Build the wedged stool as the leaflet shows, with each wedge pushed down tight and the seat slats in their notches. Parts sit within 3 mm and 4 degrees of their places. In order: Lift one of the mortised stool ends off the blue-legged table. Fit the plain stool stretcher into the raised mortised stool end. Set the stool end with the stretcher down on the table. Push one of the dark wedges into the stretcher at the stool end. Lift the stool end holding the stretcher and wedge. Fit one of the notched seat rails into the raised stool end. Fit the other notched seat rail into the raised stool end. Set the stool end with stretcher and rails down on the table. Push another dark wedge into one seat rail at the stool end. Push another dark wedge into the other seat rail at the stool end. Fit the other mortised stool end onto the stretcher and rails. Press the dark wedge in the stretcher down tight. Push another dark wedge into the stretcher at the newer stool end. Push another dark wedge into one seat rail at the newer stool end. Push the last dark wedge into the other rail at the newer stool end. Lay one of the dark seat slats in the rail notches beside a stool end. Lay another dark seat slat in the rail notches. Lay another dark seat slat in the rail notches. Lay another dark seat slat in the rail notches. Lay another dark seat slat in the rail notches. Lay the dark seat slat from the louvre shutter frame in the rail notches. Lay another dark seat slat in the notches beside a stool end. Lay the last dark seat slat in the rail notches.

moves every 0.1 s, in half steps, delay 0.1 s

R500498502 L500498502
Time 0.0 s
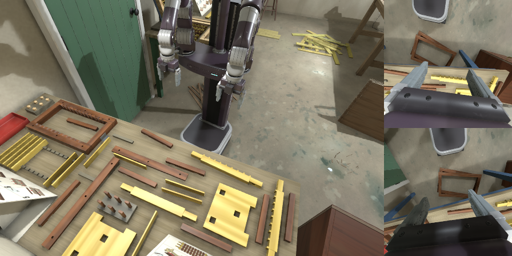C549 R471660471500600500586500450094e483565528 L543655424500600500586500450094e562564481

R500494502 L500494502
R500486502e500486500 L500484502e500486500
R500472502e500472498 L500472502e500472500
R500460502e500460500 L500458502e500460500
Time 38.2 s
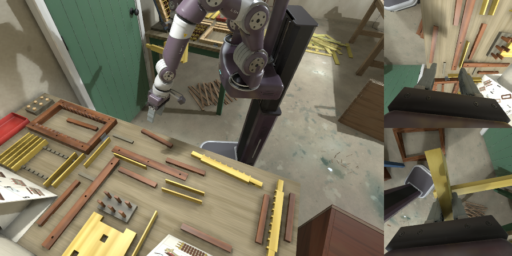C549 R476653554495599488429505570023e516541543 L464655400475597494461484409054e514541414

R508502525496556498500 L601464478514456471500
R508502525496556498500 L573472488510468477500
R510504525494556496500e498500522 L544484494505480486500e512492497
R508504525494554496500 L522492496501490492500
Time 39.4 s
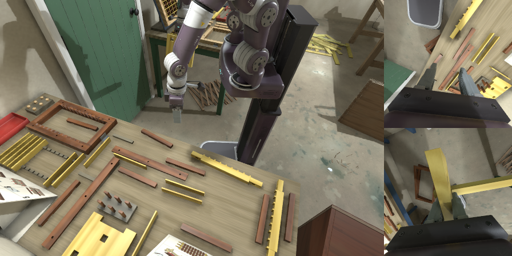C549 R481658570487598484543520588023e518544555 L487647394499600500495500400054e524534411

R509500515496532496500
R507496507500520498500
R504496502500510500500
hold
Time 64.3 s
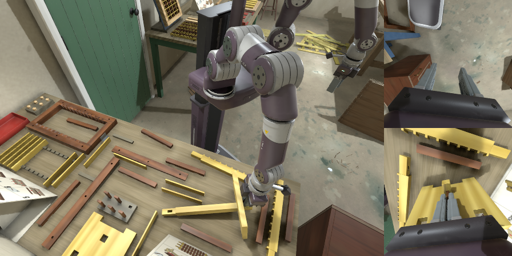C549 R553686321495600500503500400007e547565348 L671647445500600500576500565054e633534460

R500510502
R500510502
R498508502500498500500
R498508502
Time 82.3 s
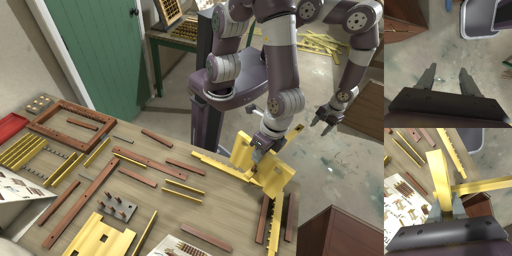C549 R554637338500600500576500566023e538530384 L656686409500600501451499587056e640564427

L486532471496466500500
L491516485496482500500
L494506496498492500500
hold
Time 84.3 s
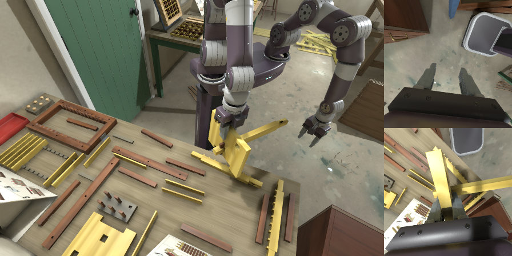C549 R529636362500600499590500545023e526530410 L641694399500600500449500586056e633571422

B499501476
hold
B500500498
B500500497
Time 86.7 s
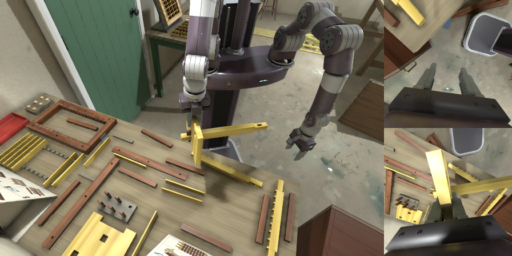C549 R502637375500600500598500520023e510530423 L619694381500600500473500596056e616571406

B499500486
B499501487
B499501488
B499500490
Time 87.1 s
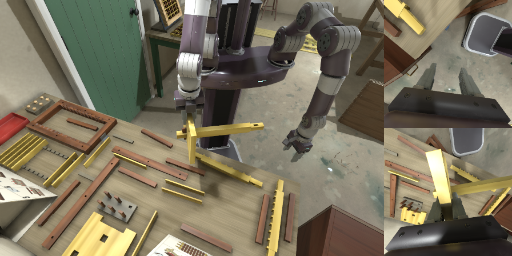C549 R497637377500600500599500516023e508530425 L615694379500600500477500597056e613571404

B500500492
B500500493
B500500495
B500500497
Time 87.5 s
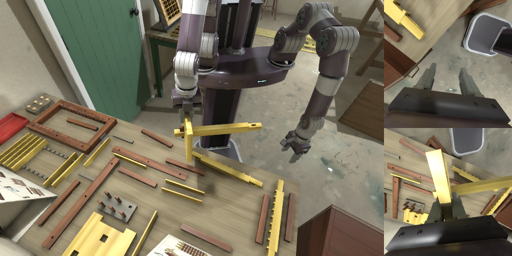C549 R495637379500600500599500513023e507530427 L613694378500600500479500598056e612571402

hold
hold
B500500499
hold
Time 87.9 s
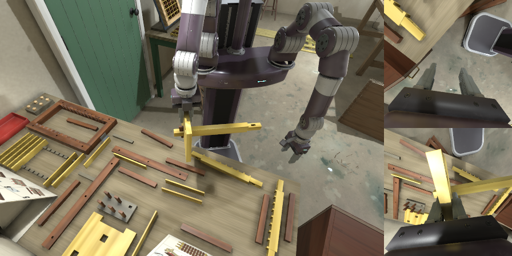C549 R495637379500600500599500513023e507530427 L613694378500600500479500598056e611571402

B500500498
B500500497
B500500496
B499501496
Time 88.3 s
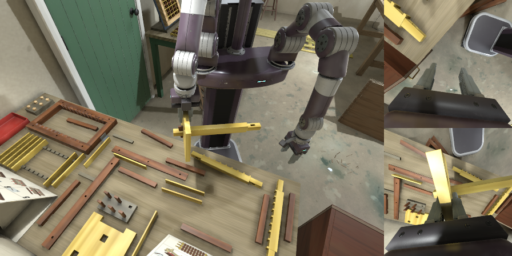C549 R494637380500600500599500512023e506530427 L612694377500600500480500598056e611571402

B499501496
B500500495
B500500495
B500500494
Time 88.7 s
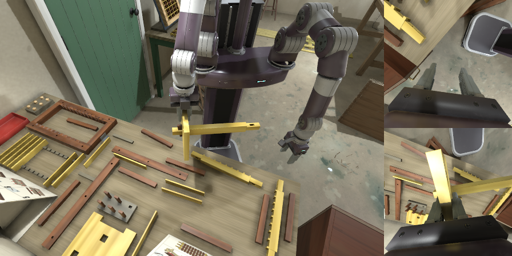C549 R493637381500600500599500511023e506530428 L611694377500600500481500598056e610571401

B500500494
B500500493
B499500493
B499500492
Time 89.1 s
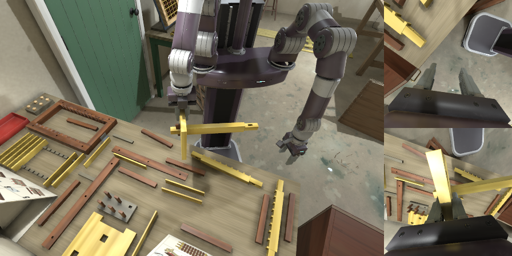C549 R491637382500600500600500509023e505530429 L609694376500600500483500599056e609571400

B500500492
B500501492
B499501491
B499500491
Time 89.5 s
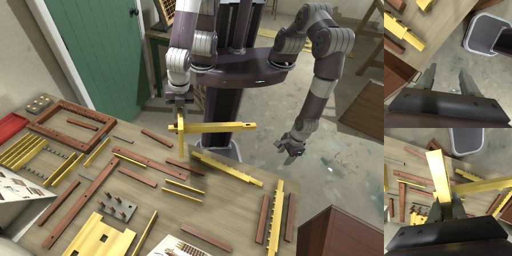C549 R489637384500600500600500507023e504530430 L607694375500600500486500599056e607571399

B500500491
B500500491
B499500491
B499500491
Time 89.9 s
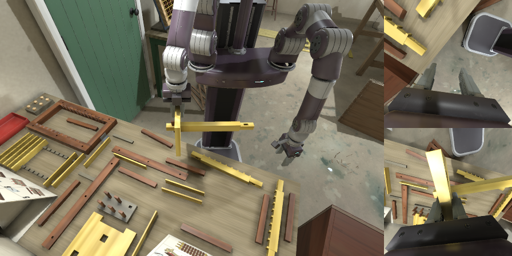C549 R487637386500600500600500504023e503530432 L604694374500600500488500599056e605571398

B500501491
B500501490
B500500490
B499500491
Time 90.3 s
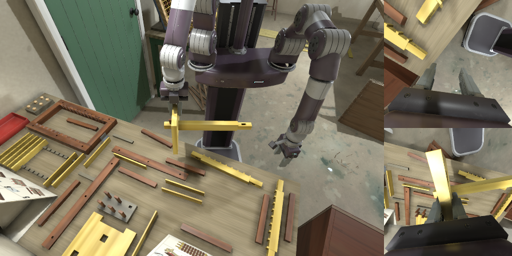C549 R485637388500600500600500501023e502530434 L601694373500600500491500600056e603571397

B499500492
B499500491
B500500491
B500501492
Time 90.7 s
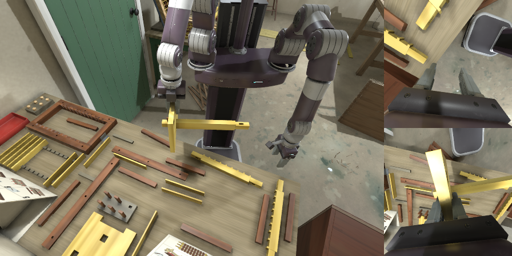C549 R482637390500600500600500499023e501530436 L599694372500600500494500600056e601571397

B500501492
B500500492
B500500493
B499500494
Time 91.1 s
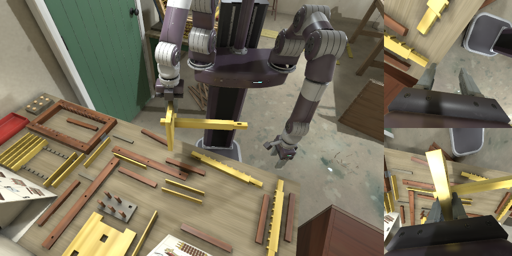C549 R481637392500600500600500496023e500530437 L597694371500600500496500600056e599571396

B499500494
B500500494
B500501494
B500500495
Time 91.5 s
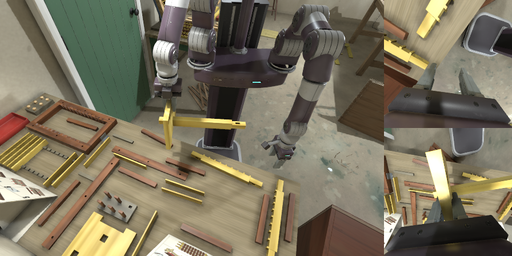C549 R479637394500600500600500495023e499530438 L595694371500600500498500600056e598571395

B500500496
B500500497
B499500497
B499500497
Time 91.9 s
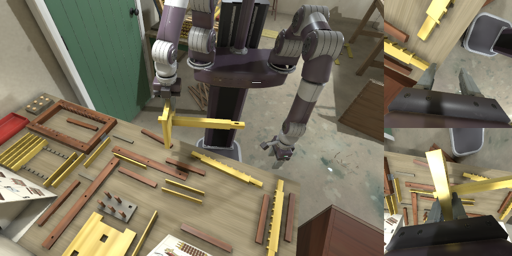C549 R478637395500600500600500494023e499530439 L593694370500600500499500600056e597571395

hold
hold
B500500499
B500500494
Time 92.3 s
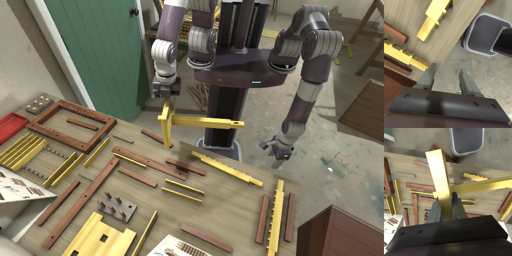C549 R478637395500600500600500493023e499530440 L593694371500600500499500600056e596571395

B500501483
B499501468
B497502454
B497502442
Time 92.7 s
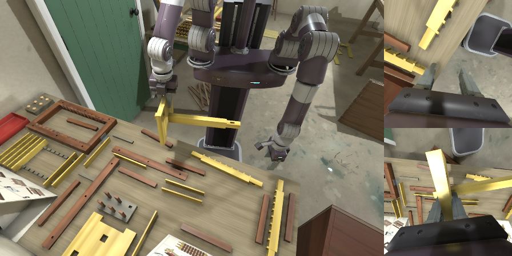C549 R473637401500600500599500487023e497530443 L586694369500600500506500600056e593571393

B497502433
B497502427
B496503424
B496503425
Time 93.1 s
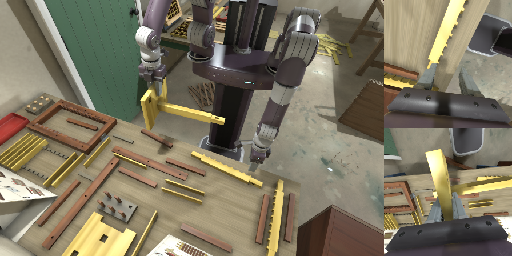C549 R461637421500600500595500467023e493530456 L565694367500600500525500597056e577571390

B496503430
B497502436
B497502447
B498501459
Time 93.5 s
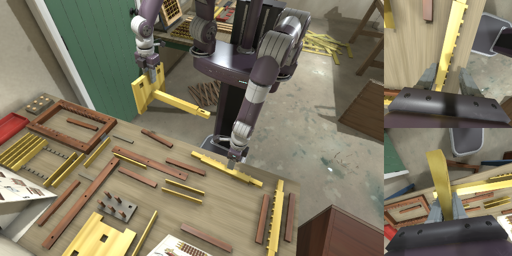C549 R453637443500600500586500449023e491530472 L545694369500600500544500590056e560571389

B499501474
B500500488
hold
hold
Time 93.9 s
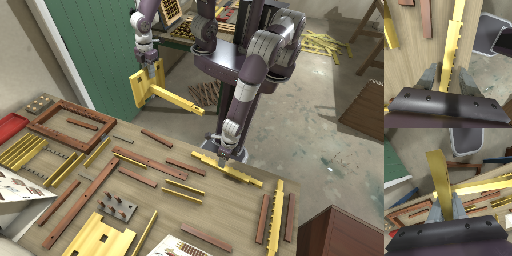C549 R451637450500600500583500444023e492530478 L538694371500600500550500587056e553571390

hold
hold
L504508502
L508520499
L512536499500498500500
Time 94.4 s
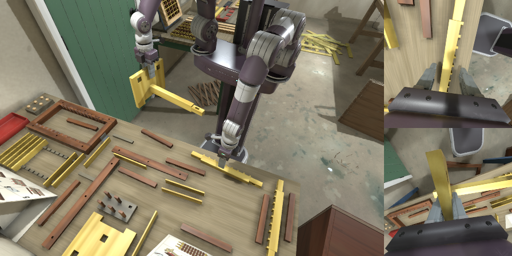C549 R451637450500600500583500444023e492530478 L538695371500600500550500587056e553572390

L516546499500496500500
L514544499
L512536499
L506530502
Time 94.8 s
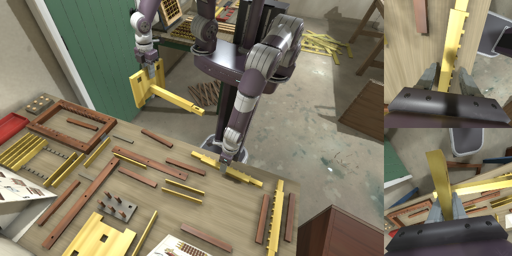C549 R451637450500600500583500444023e492530478 L541704370500600500548500588056e553579387

L502526504
L500524502
L502522502
L502516500
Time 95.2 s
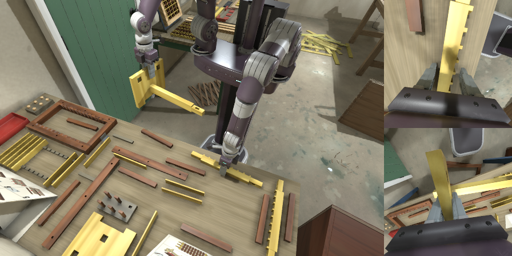C549 R451637450500600500583500444023e492530478 L541710370500600500548500588056e552585385

L502508500
hold
hold
L502498502498498500460
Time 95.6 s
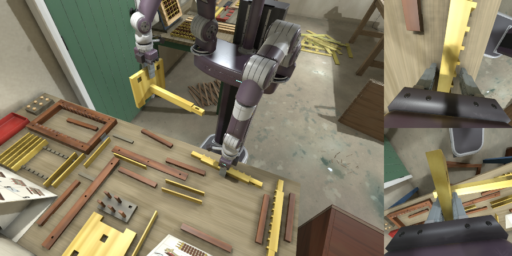C549 R451637450500600500583500444023e492530478 L541712370500600500548500588056e552588385

L502498502500498500460
L502498502500500500460
L502498500500500502490
L502498502500500502490
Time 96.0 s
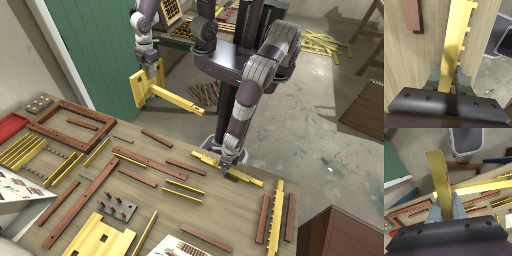C549 R451637450500600500583500444023e492530478 L541712370500600500547500588035e552588385

L502500502500500500490
hold
hold
L500498500
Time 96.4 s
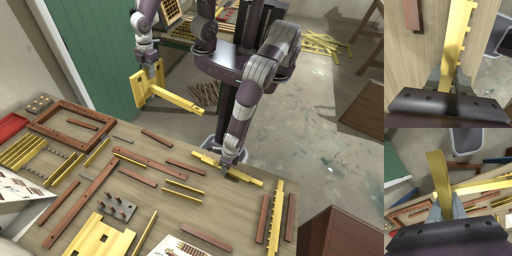C549 R451637450500600500583500444023e492530478 L542712370500600500547500588035e552587385

hold
hold
hold
hold
hold
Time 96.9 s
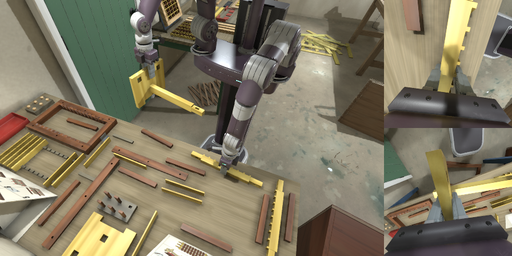C549 R451637450500600500583500444023e492530478 L541712370500600500547500588035e552587385

L500498502
hold
hold
hold
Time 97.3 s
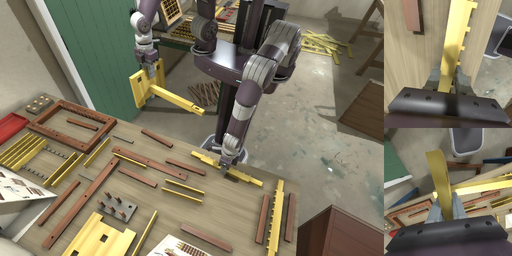C549 R451637450500600500583500444023e492530478 L541712370500600500547500588035e552588385

R504498494500506500500 L502486502
R505502486500514500500 L502468500
R506510471498526500500 L498440496498504502500
R507516457498536498500 L489414493496510502500
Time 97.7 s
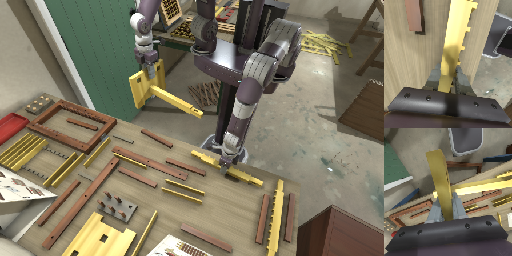C549 R451637448499600501580501440023e491530477 L541709370500600500547500588035e552585385

R507520443498546498500 L477394484492522505500
R509524435498552498500 L466382475489536507500
R511526433496556500500 L455378459483550507500
R511526437496554500500 L444378450477560508500
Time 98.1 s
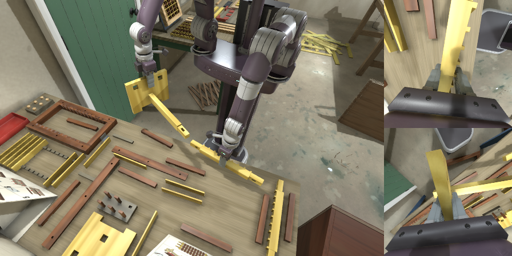C549 R452642437500600501557501418023e487534469 L536689367495600494560508579035e555567391

R512522445496546500500 L440380449473564508500
R509518457498536498500 L438386453470564506500
R506508473498524498500 L440404453468564505500
R505502486496512500500 L440426455466564503500
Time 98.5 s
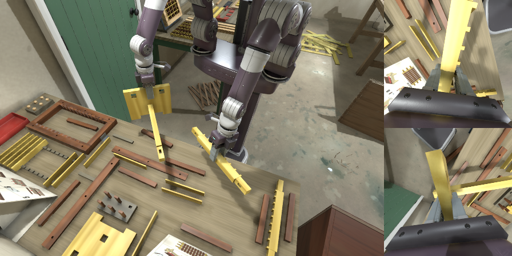C549 R454648425500600501525500403023e485539460 L524664356484597480587523542035e559551399

L440456457464562501500
R502496500498502500500 L440478457462560499500
L441492461462558497500
L439496465460558497500
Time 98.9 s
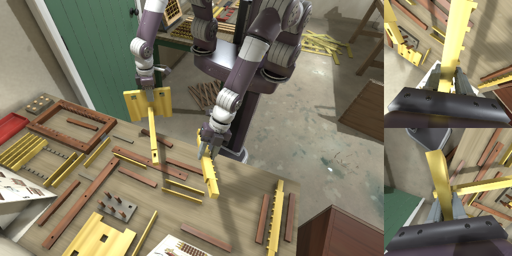C549 R454649423500600499520499402023e485540459 L511654347471590466596528493035e558550401

R502496502 L443496470460552497500e477526490
L450496474459548495500e477524490
L450494476457546493500e477526492
L446492476453548492500e477528492
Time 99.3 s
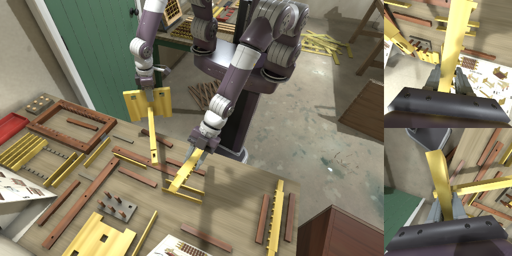C549 R454649423500600499520499402023e485540459 L499654340459579456585516450035e553554399

L444488476451548490500
L442486479449546488500
L441486487447546490500
L439484495445546490500
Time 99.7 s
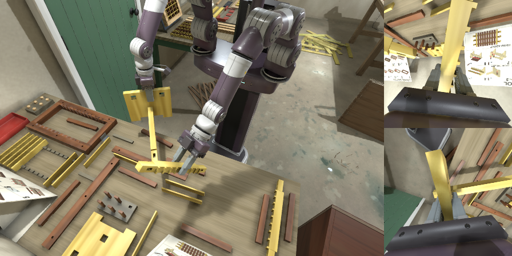C549 R454649423500600499520499402023e485540459 L487652335447566447562488423035e549560397

L438482505445546492500
L437480513445546492500
L436480525447548494500
L434482533448548496500
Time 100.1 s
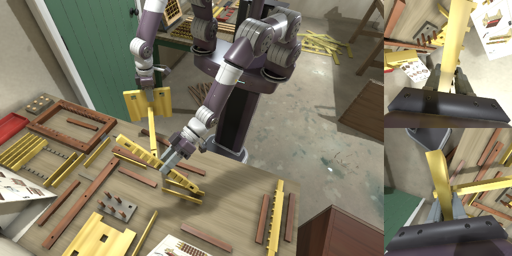C549 R454649423500600499520499402023e485540459 L473649335432548444533452419035e545567397

L435484543448548498500
L438486553446548500500
L445486561444546500500
L451486566444544502500
